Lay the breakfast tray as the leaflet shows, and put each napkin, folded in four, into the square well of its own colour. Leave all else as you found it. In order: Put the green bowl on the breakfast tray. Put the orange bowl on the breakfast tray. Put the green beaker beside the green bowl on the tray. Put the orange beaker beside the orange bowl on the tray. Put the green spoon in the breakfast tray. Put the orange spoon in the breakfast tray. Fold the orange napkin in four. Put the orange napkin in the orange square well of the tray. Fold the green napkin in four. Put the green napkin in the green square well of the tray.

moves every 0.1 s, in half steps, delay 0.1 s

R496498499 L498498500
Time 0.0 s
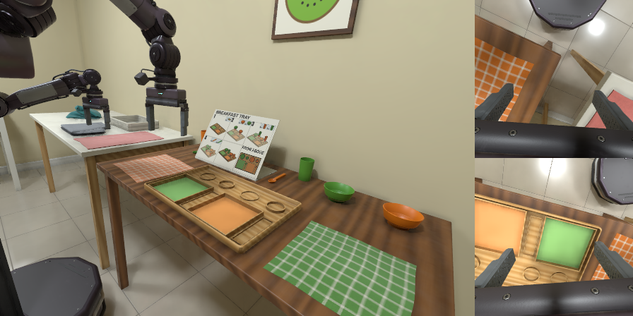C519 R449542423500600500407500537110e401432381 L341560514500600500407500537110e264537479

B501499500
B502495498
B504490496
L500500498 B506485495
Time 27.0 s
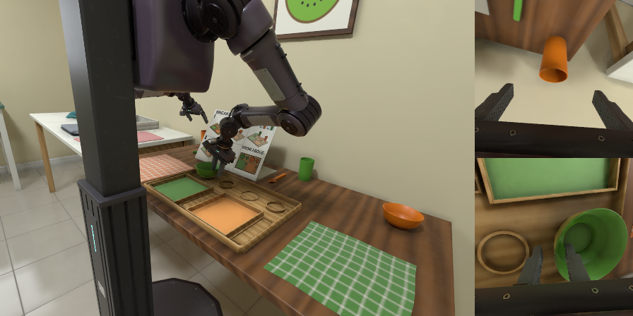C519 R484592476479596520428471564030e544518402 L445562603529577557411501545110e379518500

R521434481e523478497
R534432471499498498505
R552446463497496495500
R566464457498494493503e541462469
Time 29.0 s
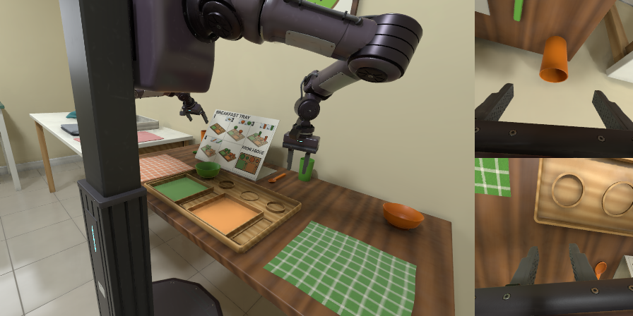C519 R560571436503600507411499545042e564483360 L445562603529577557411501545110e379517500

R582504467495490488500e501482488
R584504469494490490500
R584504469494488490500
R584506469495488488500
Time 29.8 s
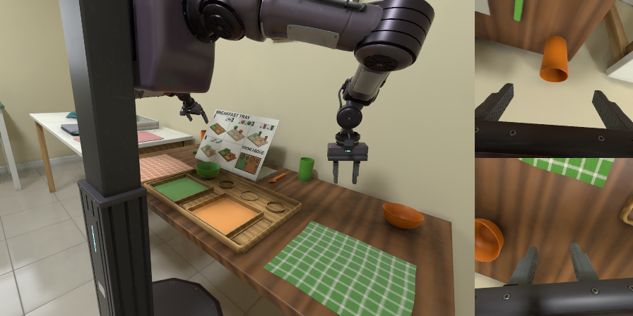C519 R599574422518598500405518527045e564479356 L445562603529577557411501545110e379518500

R585508480492486490500
R585506482495488488500
R575508481497490489500
R563508485496490491500
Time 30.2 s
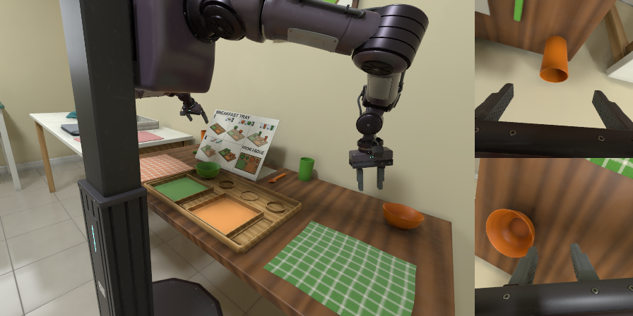C519 R618577417526597497405526516045e565480360 L445562603529577557411501545110e379518500

R548506489496492493500
R533504492497496495500
R516500496
hold
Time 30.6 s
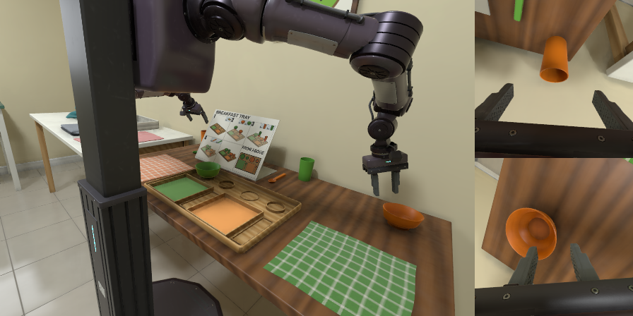C519 R626578416529596496405529512045e565481363 L445562603529577557411501545110e379518500

hold
hold
hold
R499500498
R499502498
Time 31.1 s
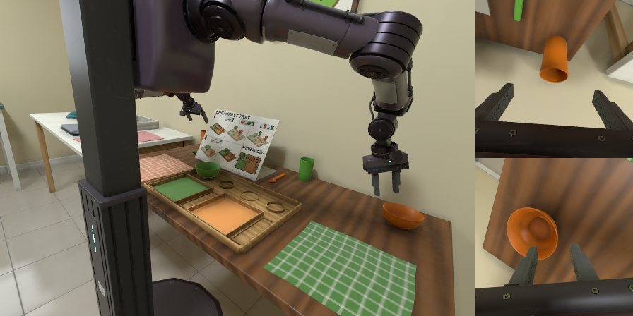C519 R626578416529596496405529512045e565481363 L445562603529577557411501545110e379517500

R498508500
R500514500
R502520500
R504524501e503508519
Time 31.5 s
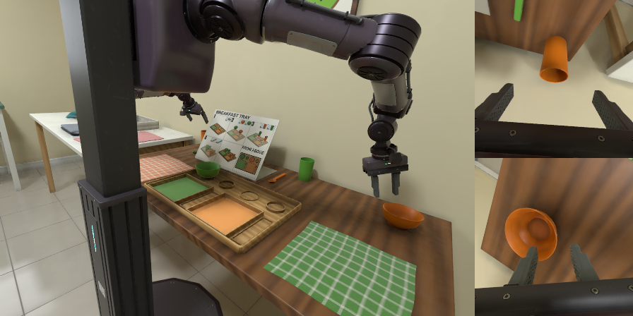C519 R626580416529596496405529512045e565482363 L445562603529577557411501545110e379518500

R501530502e503510523 Le501496504
R505532503
R504536501
R504536499
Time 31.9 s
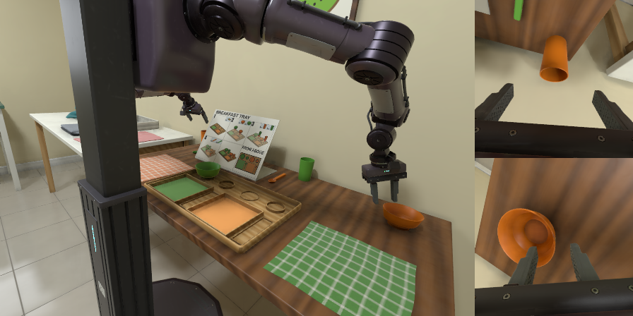C519 R628586416529596496405529512045e566485367 L445562603529577557411501545110e379517501

R509532498
R511530499
R507526498
R505520497
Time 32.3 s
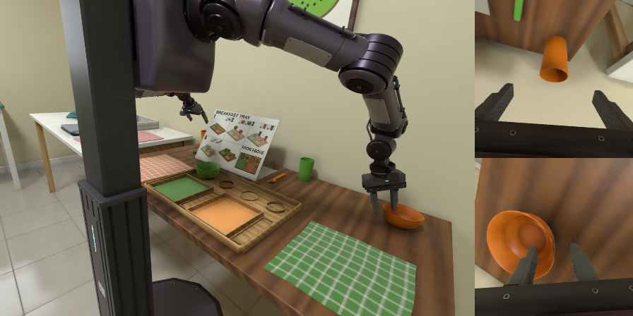C519 R630595416529596496405529512045e565490373 L445562603529577557411501545110e379517501

R503514497
R500508498
hold
hold
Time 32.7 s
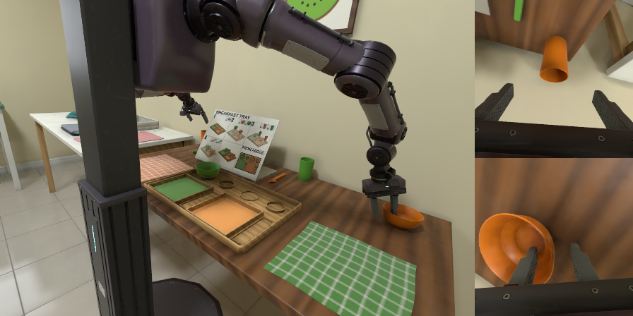C519 R631598416529596496405529512045e565491375 L445562603529577557411501545110e379517501

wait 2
R496498499
hold
R496498499
hold
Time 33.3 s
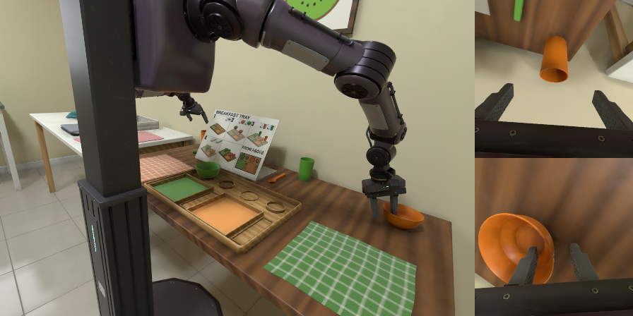C519 R630598416529596496405529512045e565491374 L445562603529577557411501545110e379517501

hold
hold
R499498498500500500460
R499498498500500500460
R498496500500498500460
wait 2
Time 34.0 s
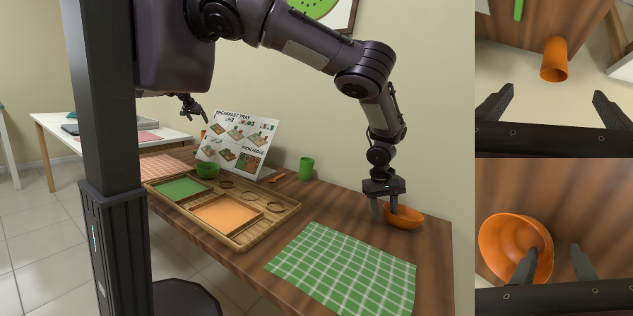C519 R630598416529596496405529511045e565491374 L445562603529577557411501545110e379517501

hold
hold
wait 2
R499500498500500498466
hold
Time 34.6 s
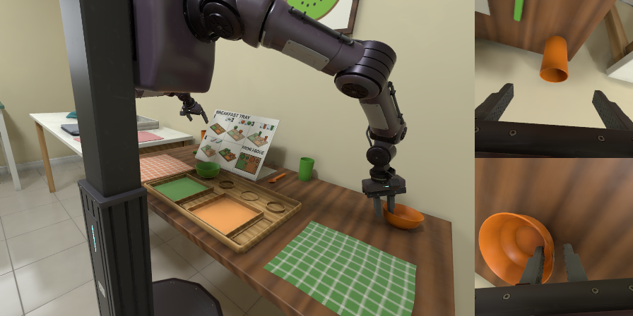C519 R631598416529596496405529511012e565491374 L445562603529577557411501545110e379517501

hold
R498498500
hold
hold
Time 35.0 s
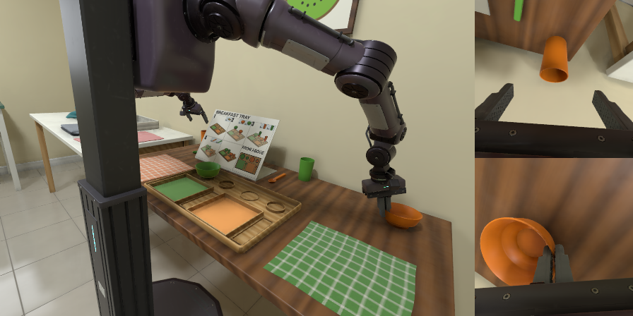C519 R631598416530595496405530511004e565491374 L445562603529577557411501545110e379517501

hold
R498486500
R498472500
R496456499
R494444499
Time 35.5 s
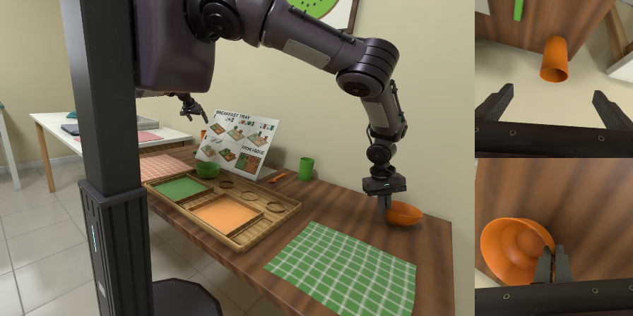C519 R630594416529596496405530511004e565488371 L445562603529577557411501545110e379517501

R485434501500502500500
R473434502
R452450505
R432472508500502502500
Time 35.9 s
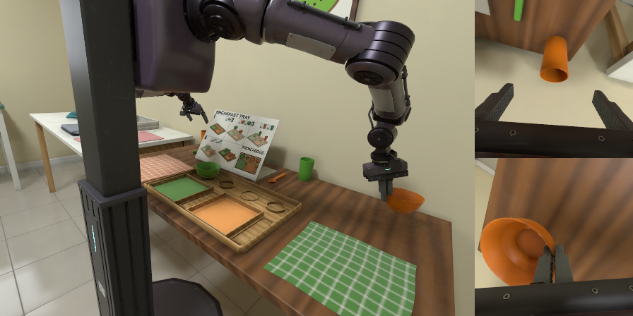C519 R627582417530595496405530512004e565483365 L445562603529577557411501545110e379517501

R425488510
R423496512500502500500
R423498512e499494494
R421498511500502500500
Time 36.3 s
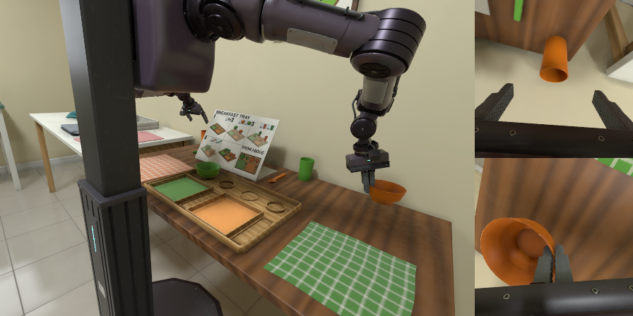C519 R612579419529595496405530513004e564481359 L445562603529577557411501545110e379517501

R423498512500504500500
R423500512
R423498512
R423498512500502502500
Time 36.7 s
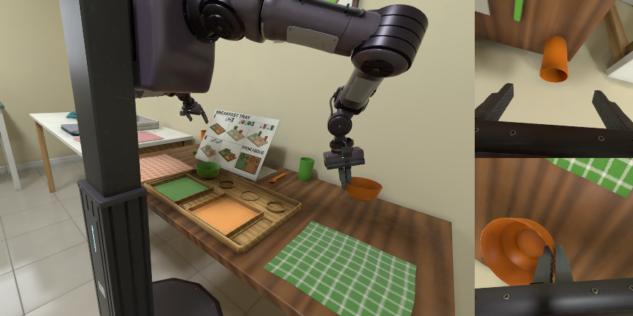C519 R593578423530595495406530515004e564481358 L445562603529577557411501545110e379517501

R423500512500504500500
R421500511
R421498511500502500500
R421498511
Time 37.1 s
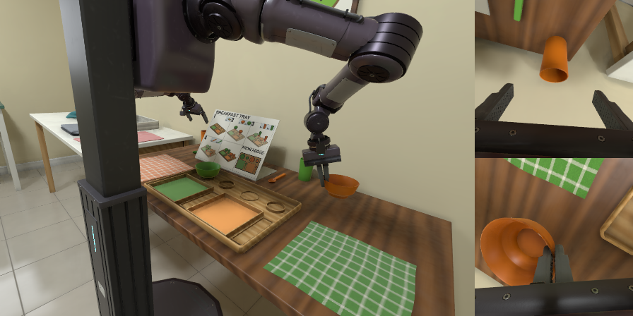C519 R576578426529595495406530517004e564485361 L445562603529577557411501545110e379517501

R423498512500502502500e505514538
R422498514e508508549
R424500514500502500500e510504558
R422502514e508504568
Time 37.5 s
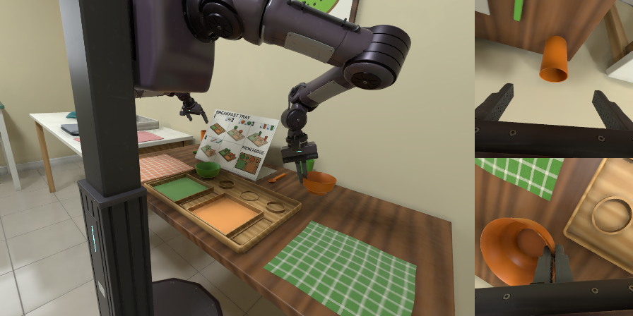C519 R559578430529596494406529518004e566487371 L445562603529577557411501545110e379517501

R424502516500502500500e506504576
R423504518e503498587
R423506518e498492598
R427506521e491490603
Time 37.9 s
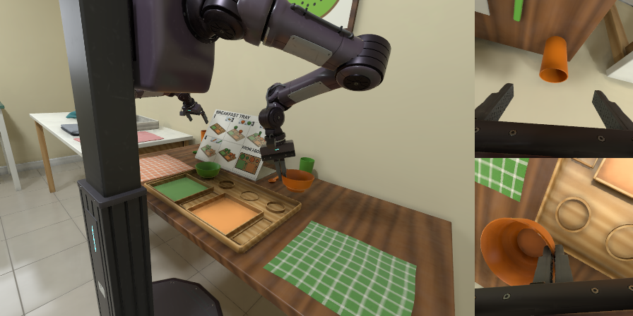C519 R544579434529596494406529520004e567487384 L445562603529577557411501545110e379517501

R429508522e483492603
R429506522e473492601
R425506521e463496600
R425506521e456498596
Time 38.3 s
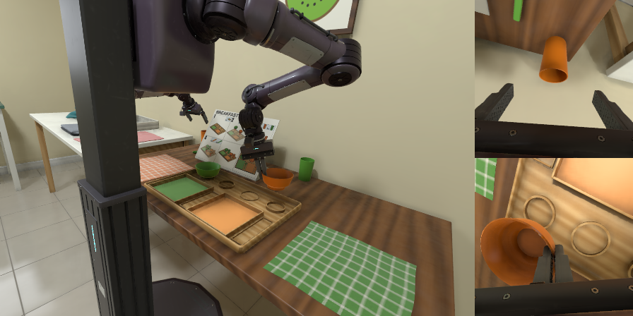C519 R526581440529596494407530520004e561485412 L445562604529577557411501545110e379517501

R434506519e456500580
R444504517e460496564
R458504510e466494547
R472504505e475494533
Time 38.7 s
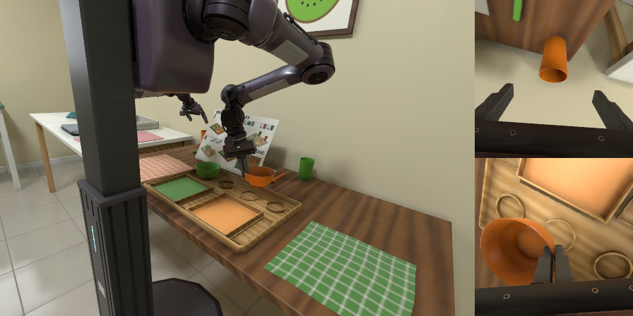C519 R513582444529596494406530520004e554484425 L444562604529577557411501545110e379517501

R487502503
hold
hold
hold
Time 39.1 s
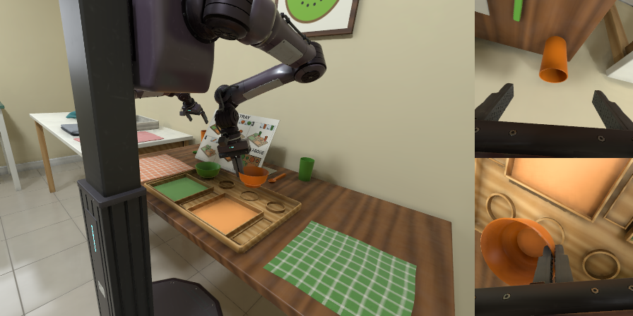C519 R509583446529596494406529520004e551484429 L445562603529577557411501545110e379517501

hold
hold
R501500496
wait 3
R500504498e497494505
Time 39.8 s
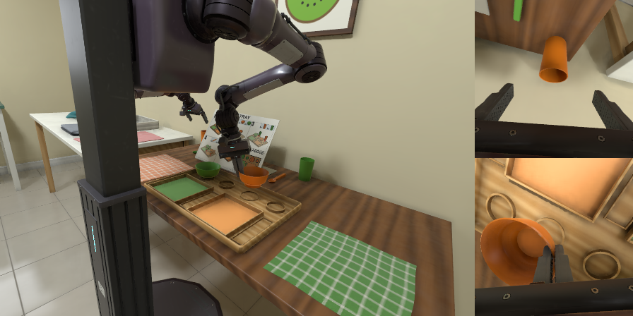C519 R510583445529596494406529520004e551484429 L445562603529577557411501545110e379517501

R500508500502500499500e493492511
R498512501504500499500e491494512
R495518503e491498510
R495522503504500501500e492504506
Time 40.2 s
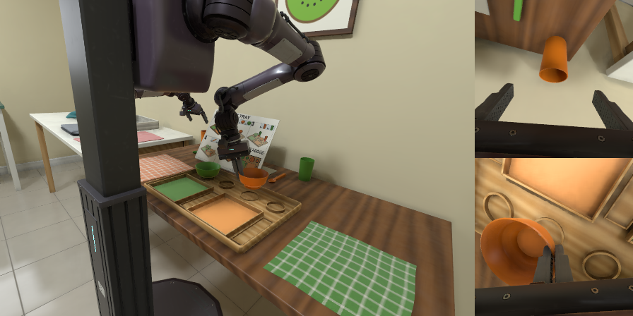C519 R509586446529596496407529520004e550483432 L445562603529577557411501545110e379517501

R496526501506500501500
R498528501
R498526500504500499500e496526493
R499524498e498524491
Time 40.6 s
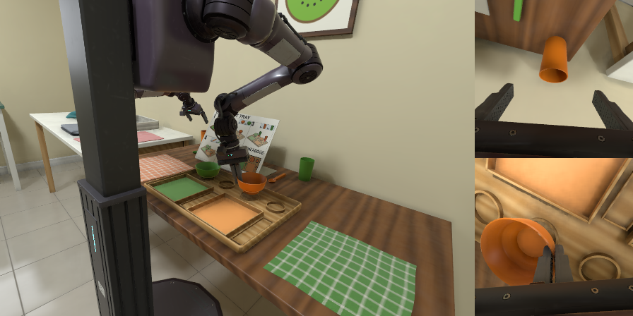C519 R508592447529596498406528521004e549487431 L445562603529577557411501545110e379517501

R500520498
R500514500
R500508500
R500504498
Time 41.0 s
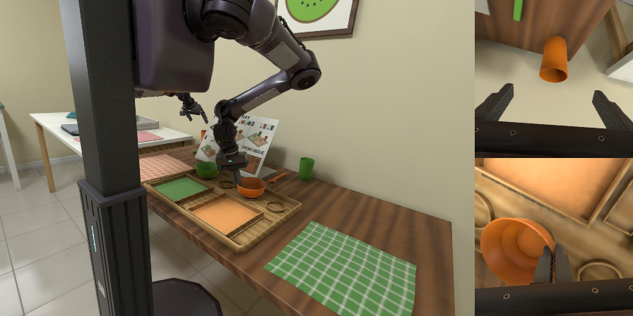C519 R508596447529596499406528521004e548489431 L445562603529577557411501545110e379517501

hold
hold
R501500496500500500527
hold
hold
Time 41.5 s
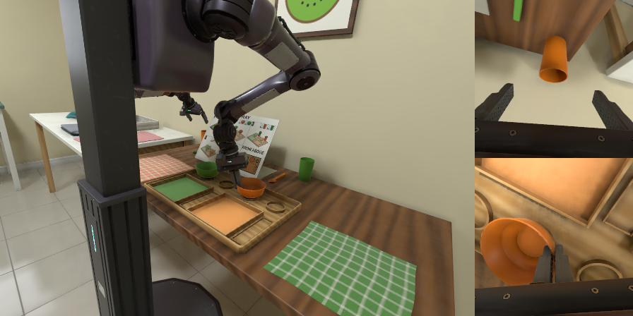C519 R508596447529596499407529521004e548489431 L445562603529577557411501545110e379517501

hold
hold
hold
hold
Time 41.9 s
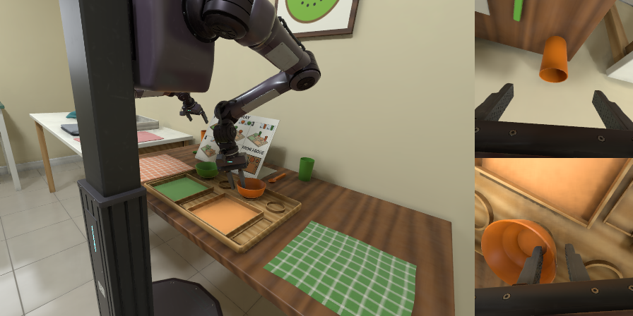C519 R508596447529596499407529521031e548489431 L445562603529577557411501545110e379517501

hold
R497486497
R491470496
R486456497
R486442499500502500506e497460520
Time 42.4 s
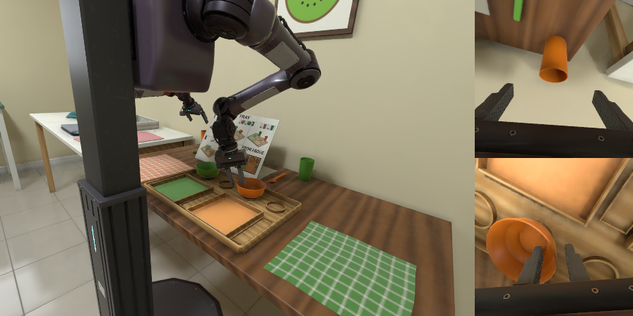C519 R507591447529596499407529521031e548487431 L445562603529577557411501545110e379517501

R494428501503504503500e510454509
R510424502507504504522e536472472
R542440504513510505500e555464445
R571460505517514506520e565442427
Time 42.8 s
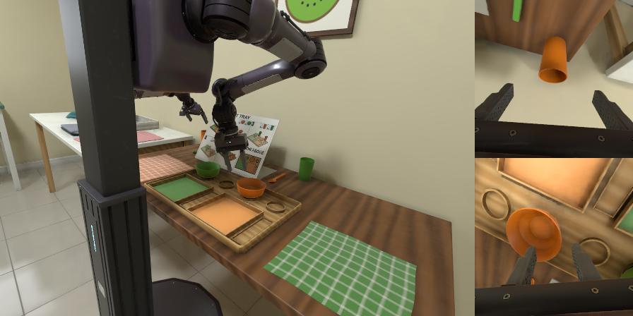C519 R507577448527596502407525525052e551481430 L444562604529577557411501545110e379517501

R582476508518516509500e567448405
R582482510520516509518e561464385
R582488512521516507500e550476380
R583488516521514507514e534478387 Le503502503
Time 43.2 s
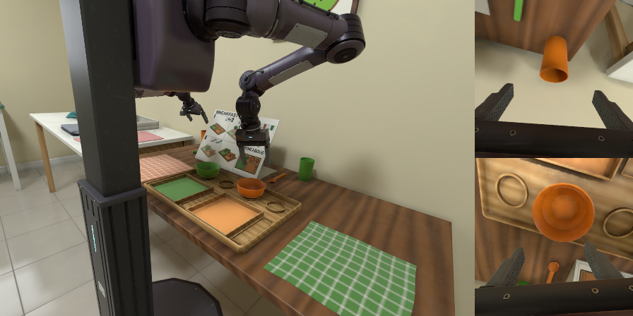C519 R528571451522596515410514541084e567469403 L445562603529577557411501545110e379516500

R583488522521514505500
R581486530519514505509
R579488538518514502500
R578492544518514500504e502496466
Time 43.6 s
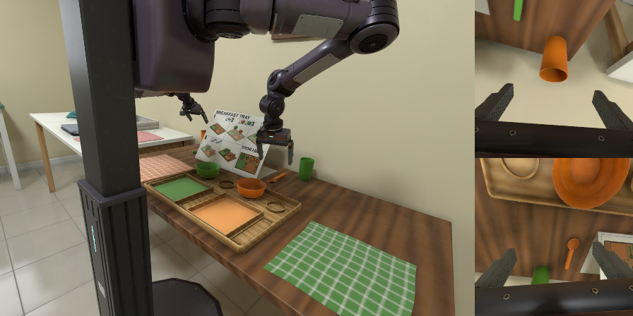C519 R544569456521595525414505551105e570467387 L445562603529577557411501545110e379517501

R574496551517512498500e500498490 Le503500503
R572498557516512496500e500500508
R567502562514510493500
R562506565512510493500
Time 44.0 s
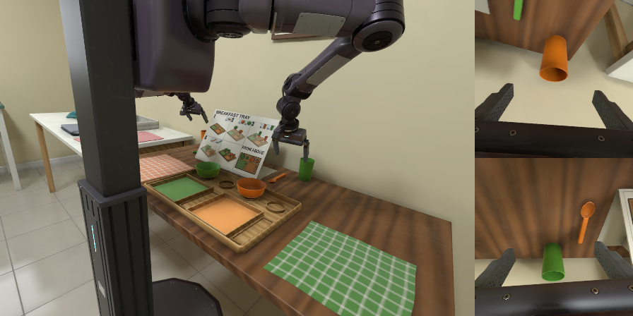C519 R563569470527590535420500560109e570467385 L445562603529577557411501545110e379517501

R559504570512510493500
R553504569513508491500e494512548
R547504559510508492500e492510548
R539502551510508494500e492510541
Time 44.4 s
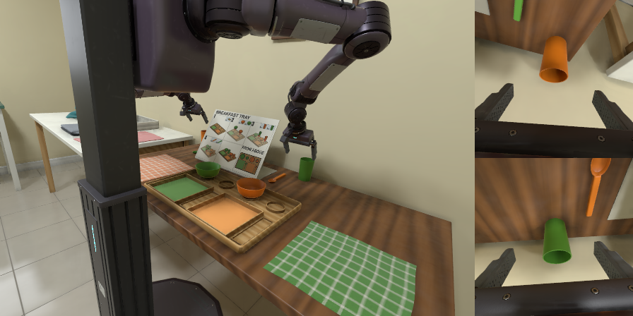C519 R574570483534585540423500564109e570469392 L445562603529577557411501545110e379517501

R528502536507506496500
R519502523505502495500
R510500511
hold
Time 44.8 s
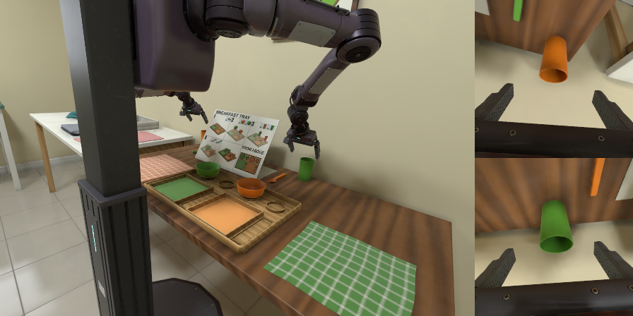C519 R580571491538582542426500567109e568471398 L445562603529577557411501545110e379516500

hold
hold
hold
R502504500
R505510503
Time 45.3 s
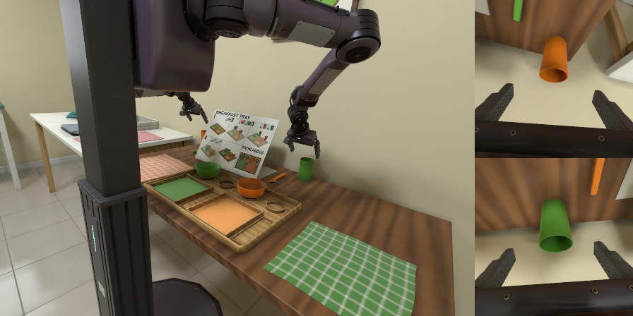C519 R580571492538582542426500567109e568471399 L445562603529577557411501545110e379516501

R508518508
R512522511500502500494
R513528515
R516532518500500500491
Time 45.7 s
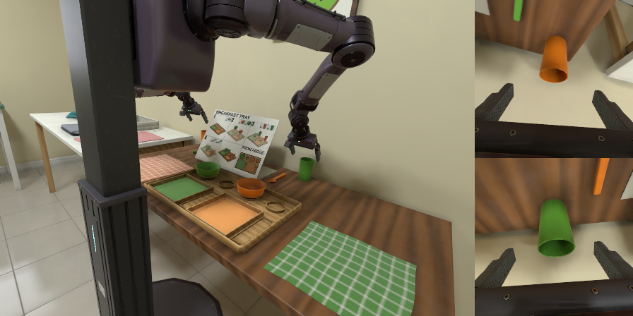C519 R583577495538582542426500568109e567475403 L445562603529577557411501545110e379516501

R517534516
R517534516
R517534516e484522533
R514532518502500500496e483522535
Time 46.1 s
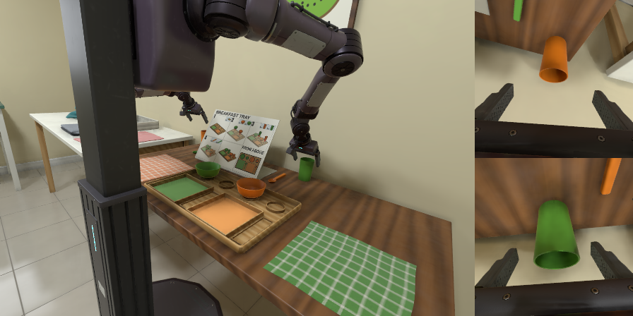C519 R587585499538582542426500567100e564480409 L445562603529577557411501545110e379517501

R512528517
R511524513
R510518509
R507512506
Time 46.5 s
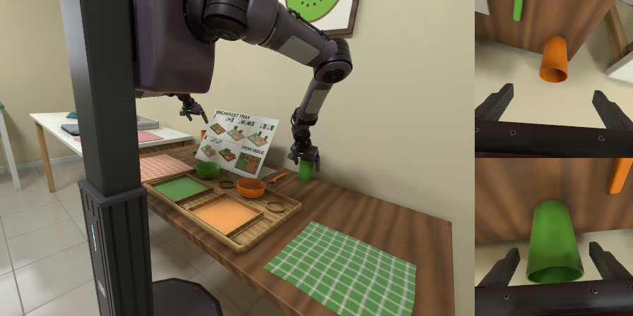C519 R590590503538582542426499567096e561484413 L445562604529577557411501545110e379517501

R501506502
R500500498500500500503
R501498496
hold
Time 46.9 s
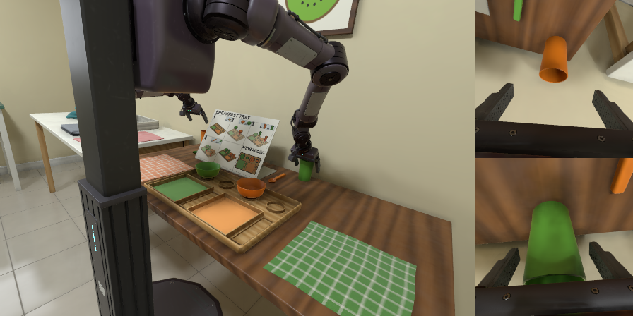C519 R590591503538582542426499567096e560485414 L445562603529577557411501545110e379517501

R500498498500500500497
hold
hold
hold
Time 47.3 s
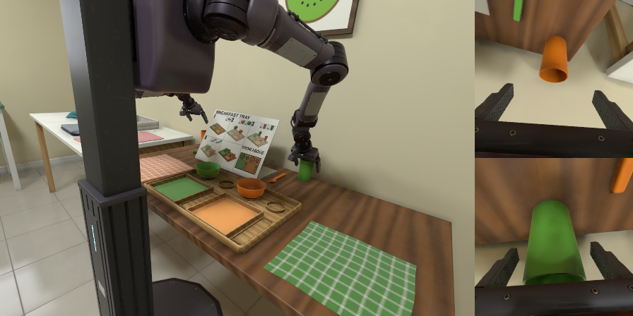C519 R590591503538583542426500567096e560485414 L445562603529577557411501545110e379517501

R499498496500500498460
R499498496500500498460
R501498496500500500460
R501498496502500500460
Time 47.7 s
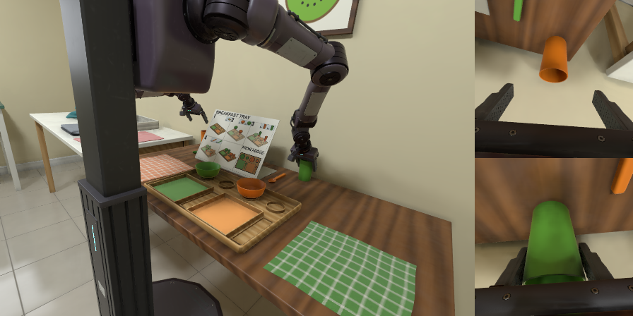C519 R590591503538582542426500567064e560485414 L445562603529577557411501545110e379517501

R500498498502500500490
R499498498500500500490
R499498498500500500490
hold
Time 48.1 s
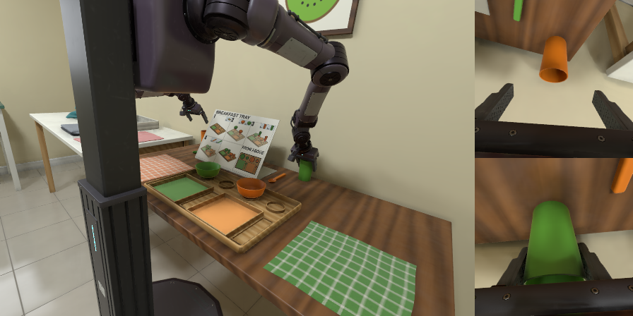C519 R590591503538582542426500567064e560485414 L445562603529577557411501545110e379517501

hold
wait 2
R499488496
R498474493
R496460493
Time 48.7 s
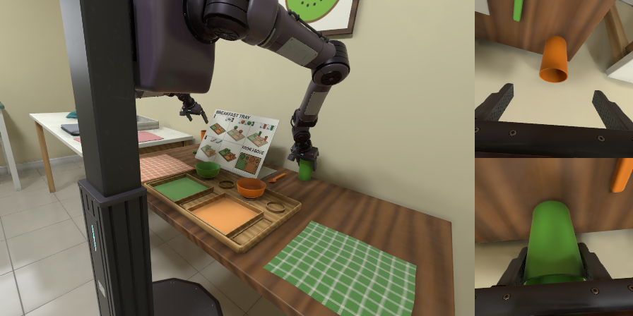C519 R590589503538582542426500567064e562484413 L445562604529577557411501545110e379517501

R494450490e513468489
R490438483e517458482
R485430476
R473438467500498500500
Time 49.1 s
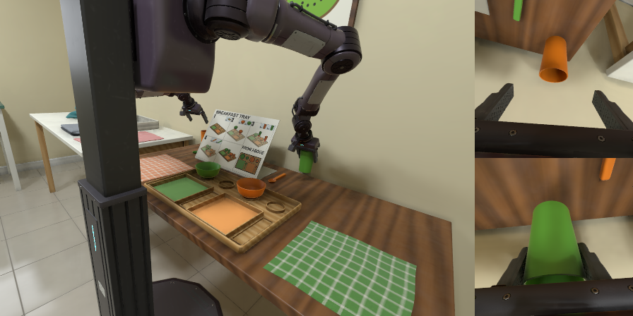C519 R587576500538582543426500567064e566475407 L445562604529577557411501545110e379517501

R462450456
R456468446500496502500e512476458
R455480441
R453486441500496500500
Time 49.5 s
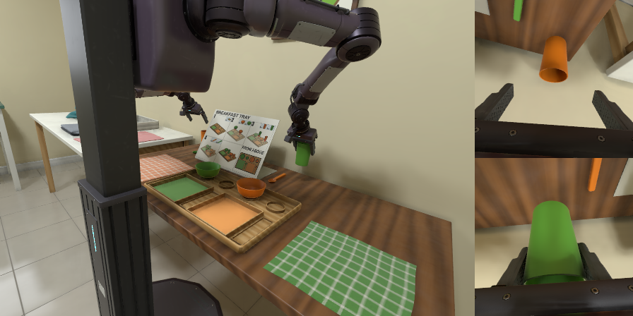C519 R578568489537582543424499566064e569469396 L445562603529577557411501545110e379516501

R451488441
R451488441500496500500e506492460
R449488440500496500500e503490462 Le503504503
R447488440500496500500e502494459
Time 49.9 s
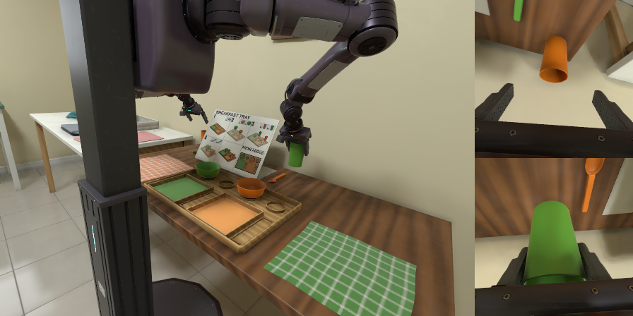C519 R568566478536582544423499563064e570468388 L445562603529577557411501545110e379517501

R446490443500496500500e500494467
R441494448500496500500
R436492458500494500500
R433494463500494500500
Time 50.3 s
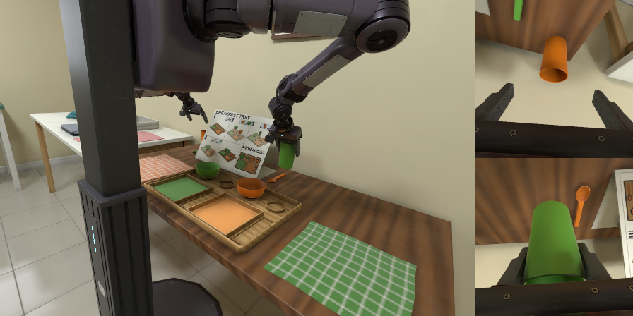C519 R553564466534582546420500560064e570468378 L445562603529577557411501545110e379517501

R429494470500492500500e500504510
R425496479500492500500e502506527
R423498487500492500500e500514541
R421498495500492500500
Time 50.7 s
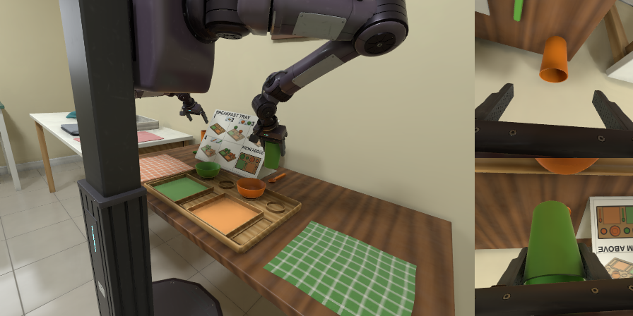C519 R537563462531582548417499556064e570470382 L445562603529577557411501545110e379517501

R421498501500490500500
R421496503500490500500
R421498503500490500500e480566555
R422502506500492500500e469592542
